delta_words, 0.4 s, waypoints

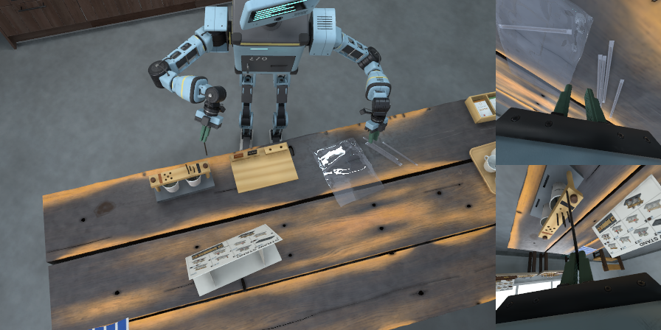R -194 1611 831, -30 72 -63, 91 1 -42, 5. L 641 1866 959, 3 91 -42, 83 22 52, 26. Base. Camera 2741, 0 92 40, 100 0 0

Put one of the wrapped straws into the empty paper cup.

R left 52 down 16 near 42 cw 1 close 5 L right 127 down 27 away 9 tipaway 23 ccw 15 tipleft 5
